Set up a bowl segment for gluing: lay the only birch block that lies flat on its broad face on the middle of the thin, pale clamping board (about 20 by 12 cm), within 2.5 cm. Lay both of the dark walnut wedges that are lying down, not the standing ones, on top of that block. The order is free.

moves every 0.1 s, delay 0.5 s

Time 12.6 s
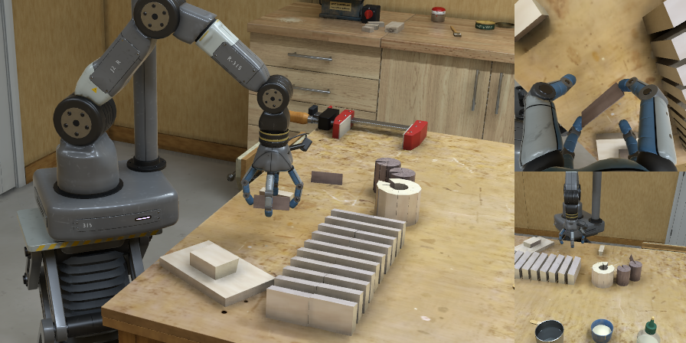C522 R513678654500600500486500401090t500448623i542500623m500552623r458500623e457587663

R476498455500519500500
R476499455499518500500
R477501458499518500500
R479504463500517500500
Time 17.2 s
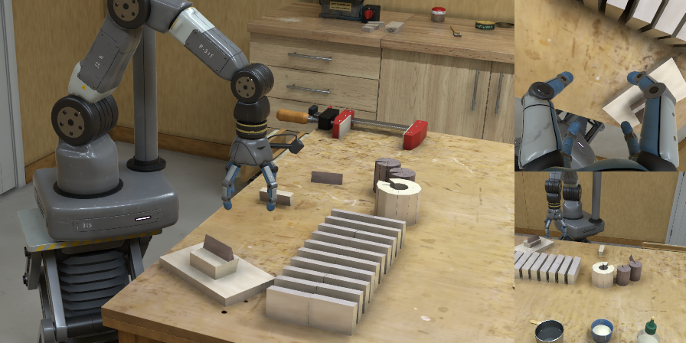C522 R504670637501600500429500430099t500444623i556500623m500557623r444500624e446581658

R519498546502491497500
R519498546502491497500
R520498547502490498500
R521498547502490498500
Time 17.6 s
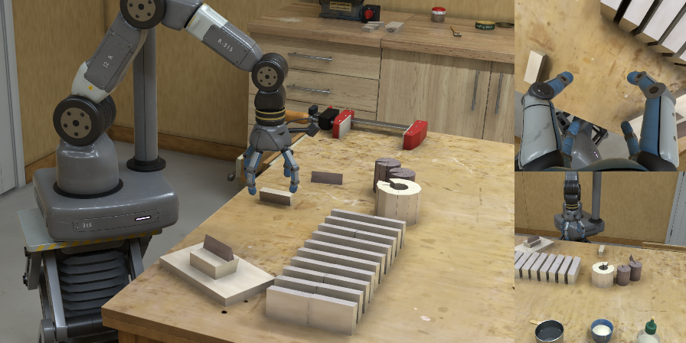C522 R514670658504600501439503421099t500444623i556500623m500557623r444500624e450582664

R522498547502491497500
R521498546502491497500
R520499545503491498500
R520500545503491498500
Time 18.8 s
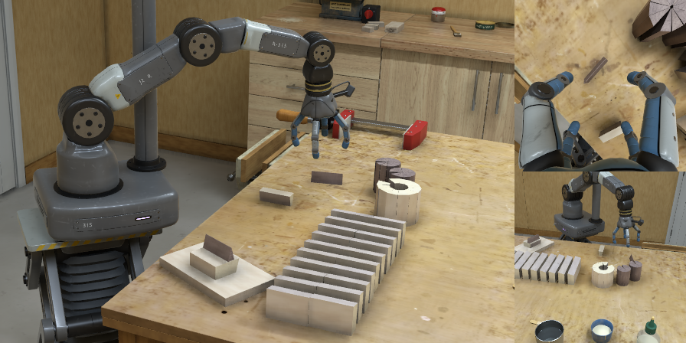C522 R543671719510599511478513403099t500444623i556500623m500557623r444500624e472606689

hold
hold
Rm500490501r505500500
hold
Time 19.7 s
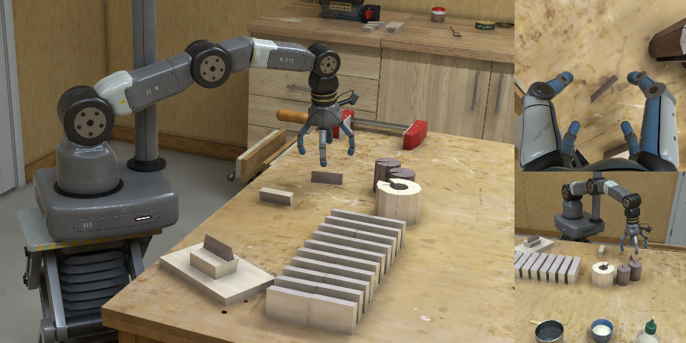C522 R547678726510599513482515403098t500444623i556500623m500555623r445500623e477619694

Rm500492500
Rm500493500
Rm500494500
hold
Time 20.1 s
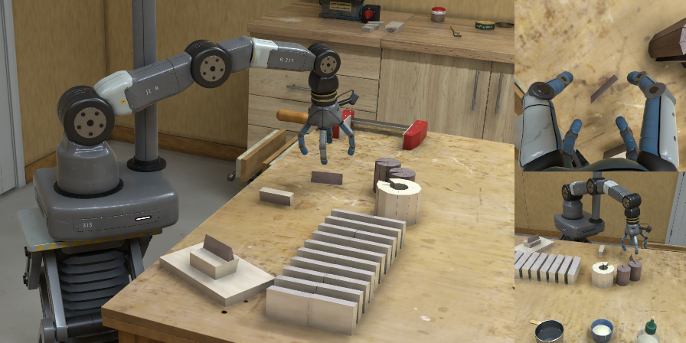C522 R547678726511599513482515403085t500443623i556500623m500542624r450500623e477619694

hold
hold
hold
R498499499
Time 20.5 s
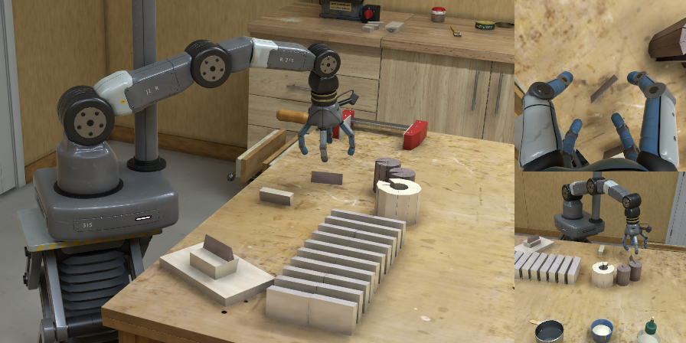C522 R547678726511599513482515403076t500443623i556500623m500532624r450500623e477619694

hold
R498498499
hold
hold
hold
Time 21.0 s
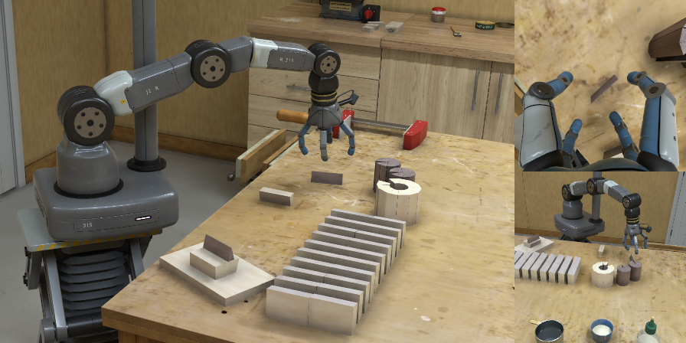C522 R547678726511599513482515403072t500443623i556500623m500529624r450500623e477619694

R499509499
R500520499
R499527500
R498528500
R498523500
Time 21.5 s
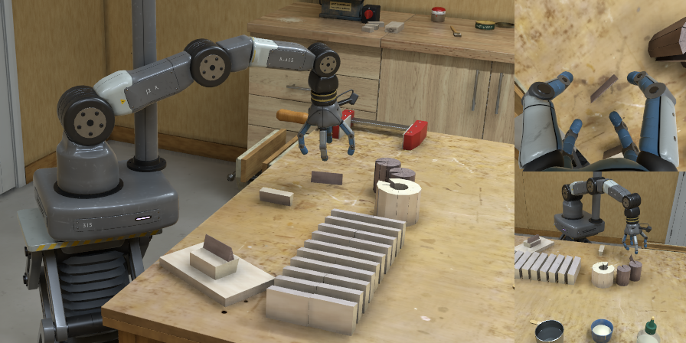C522 R547678726511599513482515403072t500443623i556500623m500529624r450500623e477619694

R499516500
R499507500
hold
hold
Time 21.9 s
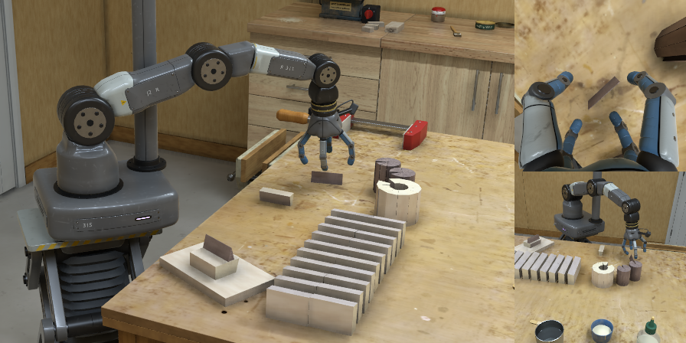C522 R547686726510599513482515403072t500443623i556500623m500529624r450500623e478621694

Ri493500500r509500500
Ri490500501
Ri490500501r510500500
Ri490500500r508500500
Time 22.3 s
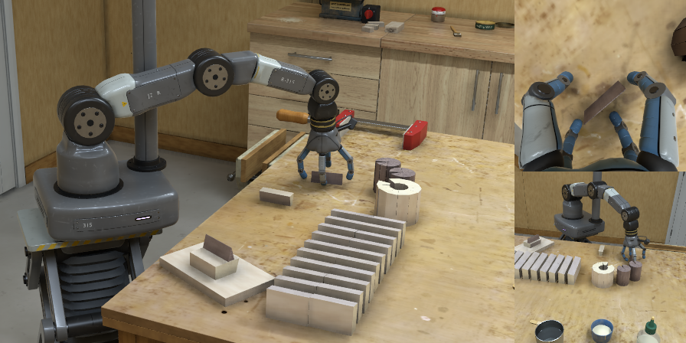C522 R547694726510599513482515403072t500443623i556500623m500529624r450500623e478624694

Ri490500500r508500500
Ri490500500r508500500
Ri490500499r509500499
hold
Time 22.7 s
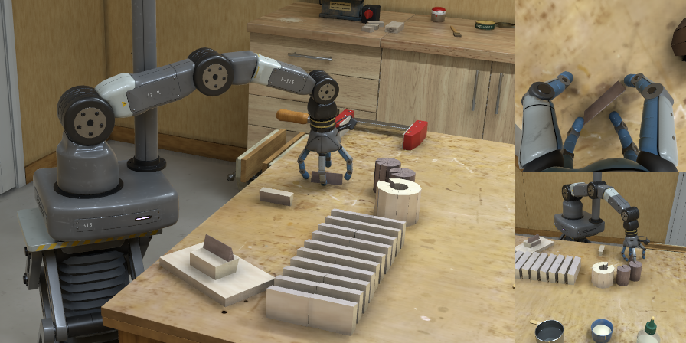C522 R547694726511599513482515403072t500443623i550500624m500529624r457500624e478624694

hold
R498489499
R498476499
R499464497
R497457494
R490459482
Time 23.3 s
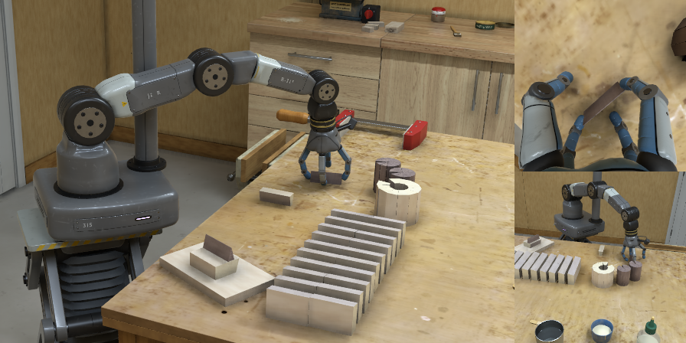C522 R547694726511599513482515403072t500443623i544500624m500529624r460500624e478624694

R483466469
R479479460
R477491456500502500500
R476497454499504500500
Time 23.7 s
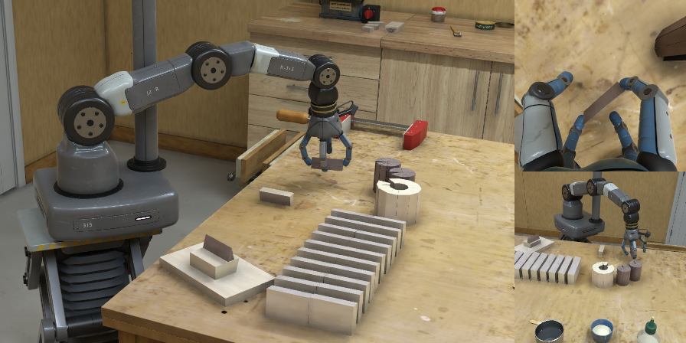C522 R547682725511599513482515403072t500443623i544500624m500529624r460500624e477620694

R475499454499505501500
R475499453500507501500
R475499453500508500500
R475500453499509500500
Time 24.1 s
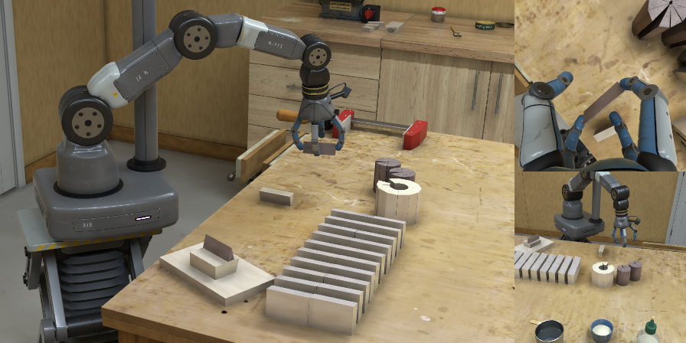C522 R540670711511598514482515403072t500443623i544500624m500529624r460500624e470602686

R476500452499509501500
R477500454499509501500
R477500455500509501500
R476499456500508500500
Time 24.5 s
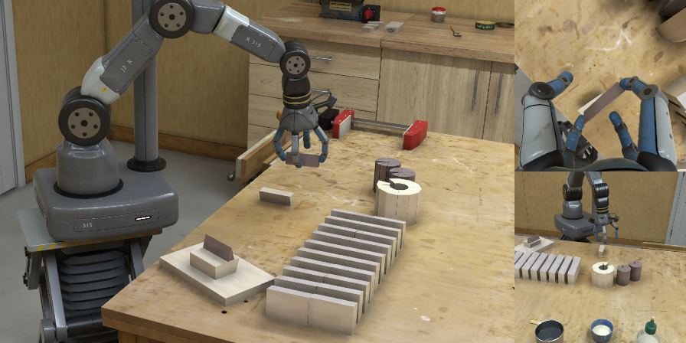C522 R529670691512598513473516405072t500443623i544500624m500529624r460500624e460589677

R476499456499508500500
R476499456499509501500
R475500456499509501500
R476499455499509500500
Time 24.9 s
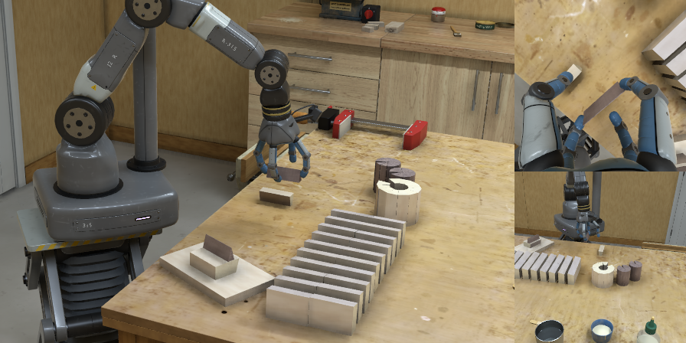C522 R520671672514598511461515409072t500443623i544500624m500529624r460500624e451583669

R477498454500509500500
R477498453500508500500
R477499452499508501500
R478499452499509501500
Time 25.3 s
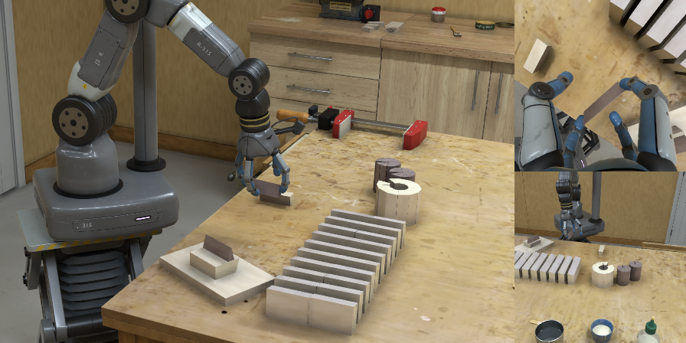C522 R509671653515598509450515415072t500443623i544500624m500529624r460500624e444579663

R478500453499508500500
R479501456499507500500
R481502461499506500500
R485506471
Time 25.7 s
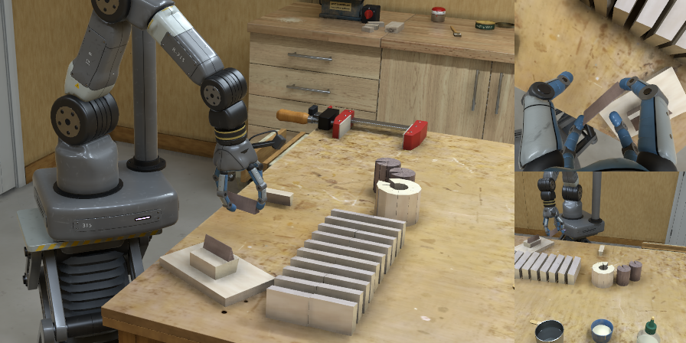C522 R497671630516598507438516424072t500443623i544500624m500529624r460500624e439578657

R489509481500502501500
R494505491
R497501498499500500500
hold
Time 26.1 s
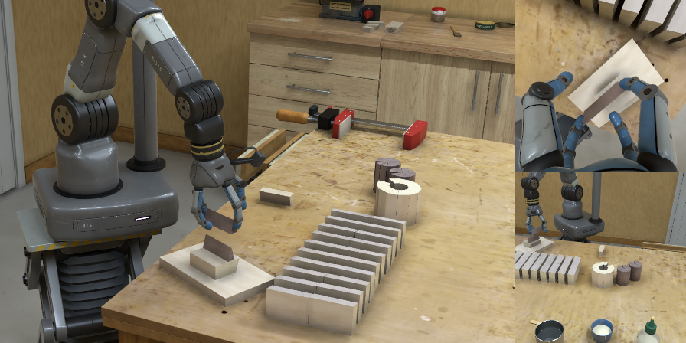C522 R488671610517598505429516431072t500443623i544500624m500529624r460500624e437580650

hold
hold
hold
R500498501
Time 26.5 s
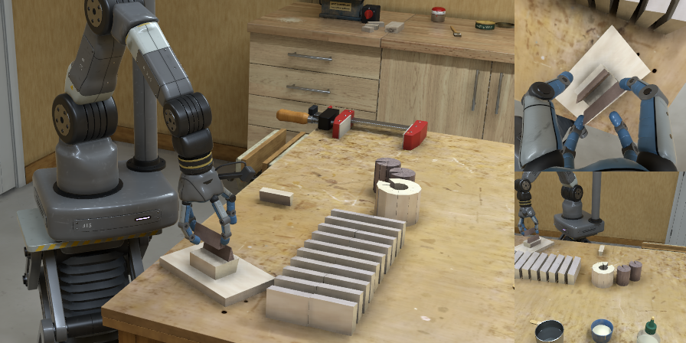C522 R484674602516599505427515433072t500443623i544500624m500529624r460500624e438582644

hold
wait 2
R499507501
R499514502
R499516501
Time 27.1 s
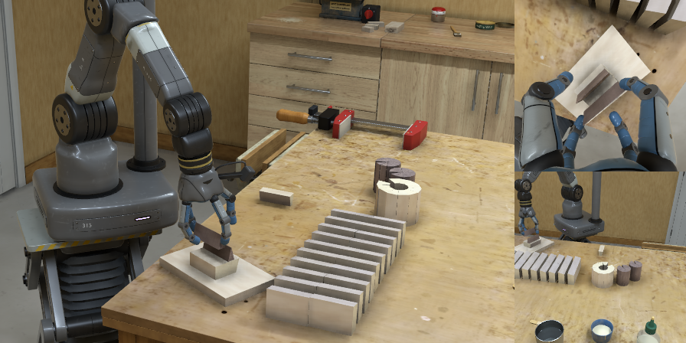C522 R484674602516599504427515433072t500443623i544500624m500529624r460500624e438582644

R499514501
R499511501
R498506501
R498502500
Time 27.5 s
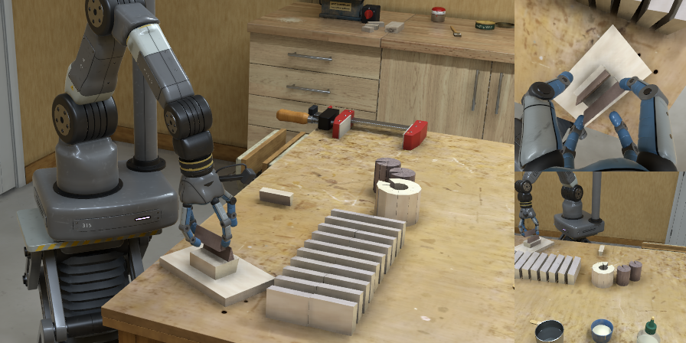C522 R485677603516599504427515433072t500443623i544500624m500529624r460500624e438582644

hold
hold
Ri495500500r504500500
Ri500500501r501500500
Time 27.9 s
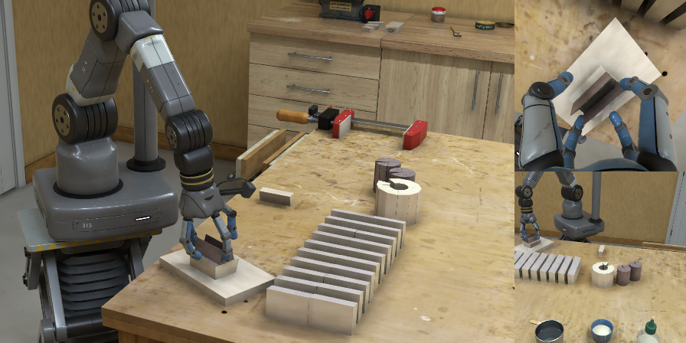C522 R485683603516599504427515433072t500443623i544500624m500529624r461500624e440584642

Rt500498500i502500500m500502500r498500500
Rt500495500i504500500m500505500r496500500
Rt500491499i510500499m500516500r483500499
Rt500492500i513500499m500530500r480500499
Rt500498500r485500499
Rt500505500m500517499
hold
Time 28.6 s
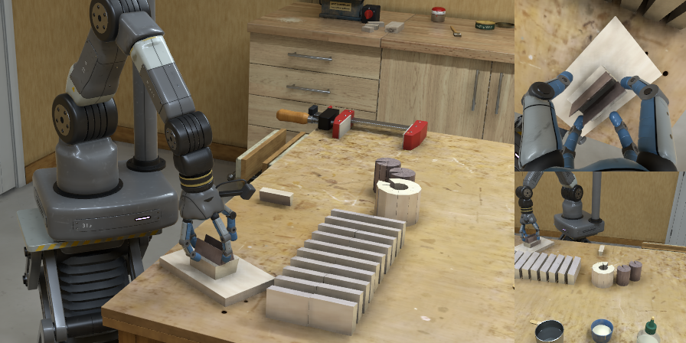C522 R485683603516599504427515433073t500442623i546500624m500529624r460500624e440584641

Rm500502499
R499493501t500501500
R498483501
R497470502
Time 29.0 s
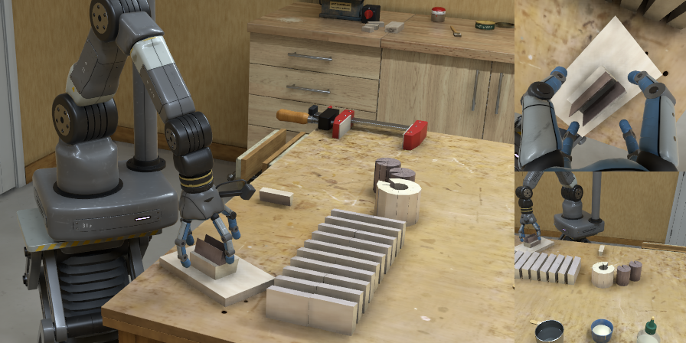C522 R485683603516599504427515433107t500435623i558500624m500556624r442500623e441584641

R495458504
R490455509
R483459515
R480467519
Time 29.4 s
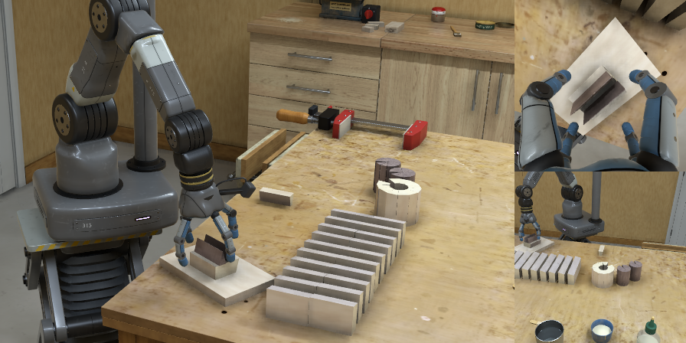C522 R485681603516599504427515433105t500440623i559500623m500559623r441500623e440584642

R482478518
R488488512
R494495505
hold
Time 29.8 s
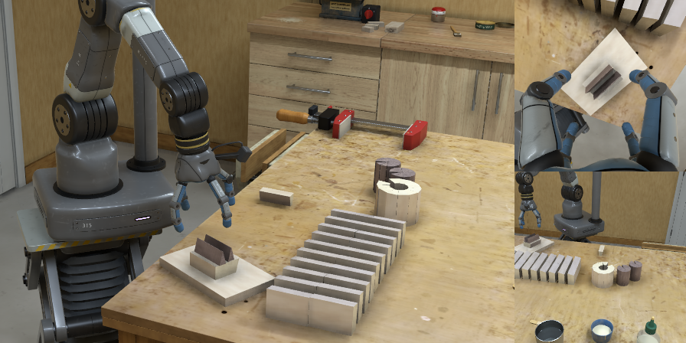C522 R482664606516599504427515433106t500440623i559500623m500559623r441500623e434579649

hold
hold
hold
hold
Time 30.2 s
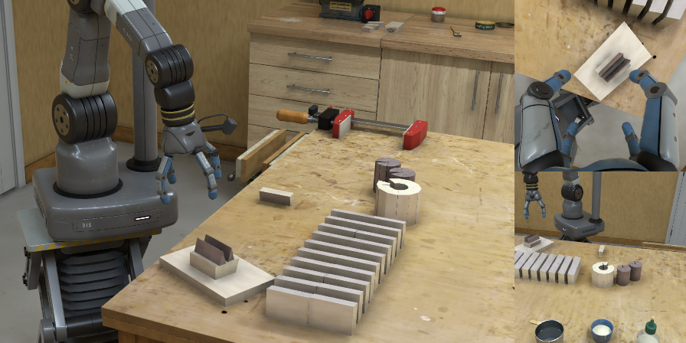C522 R476656612516599504427515433106t500440623i559500623m500559623r441500623e426575658

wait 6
R499498500
hold
hold
hold
hold
hold
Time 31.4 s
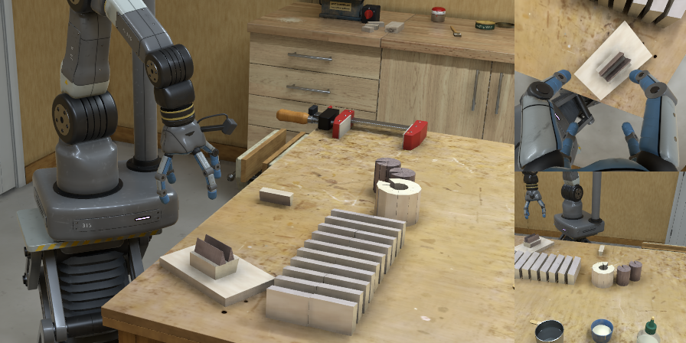C522 R476656612516599504427515433106t500440623i559500623m500559623r441500623e426575659

hold
hold
hold
hold
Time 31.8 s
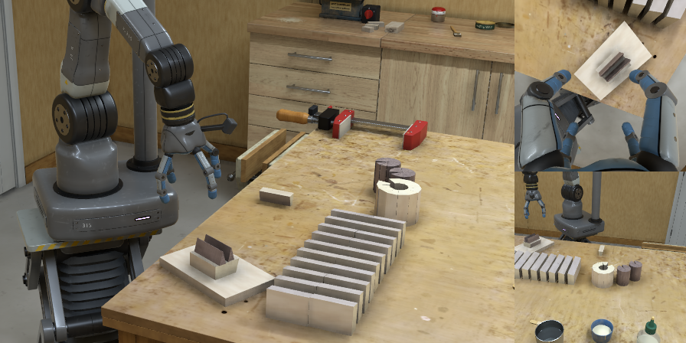C522 R476656612516599504427515433106t500440623i559500623m500559623r441500623e426575659

done
